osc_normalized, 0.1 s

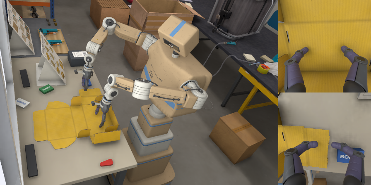R 445 -307 823, 15 12 -98, -8 -99 -14, 33, tips 0 -25 130, 0 25 131. L 431 -10 818, 21 -1 -98, -6 -100 -1, 93, tips 0 55 146, 0 -55 146. Base. Camera 862 961 1942, -44 -64 -62, -89 41 21

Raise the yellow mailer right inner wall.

[0.000, 0.000, 0.000, 0.000, 0.000, 0.000, 0.48, 0.000, 0.000, 0.000, 0.000, 0.000, 0.000, 0.000, 0.000, 0.000, 0.000, 0.000, 0.000, -0.24, 0.000, 0.000, 0.000, 0.000, 0.000, 0.000, 0.000, 0.000, 0.000]
